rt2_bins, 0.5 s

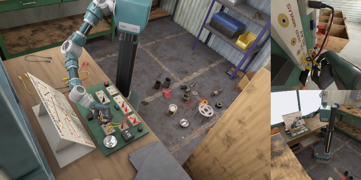R 658 45 863, 70 50 -50, -57 82 2, 0, tips 17 36 105, 20 57 108, 7 45 63, -10 43 56, -22 41 51. Base. Camera 1211 182 1791, -67 -3 -74, -19 97 14

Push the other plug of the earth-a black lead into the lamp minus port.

0 129 129 120 130 122 131 255 128 128 128 128 128 128 128 128 128 128 128 128 128 128 128 128 128 128
